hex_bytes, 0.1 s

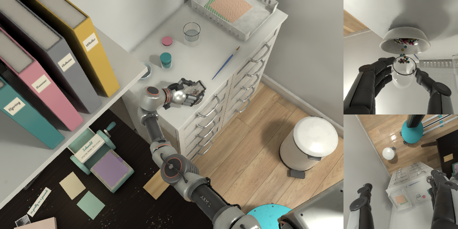R 493 670 543, 0 100 0, -88 0 -47, 126, tips 0 -75 145, 23 74 147, 0 74 147, -23 74 147. L 32 1217 650, 77 51 38, -42 -5 91, 41, tips 0 36 145, 23 -19 147, 0 -23 147, -23 -24 146. Base. Camera 1293, -5 91 41, 100 6 0

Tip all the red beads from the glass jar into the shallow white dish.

8008008008008008000008008008008008008008008008008008008007FD7FC7ED7F77D27F3C96800800800800800800800800800800800800800800800
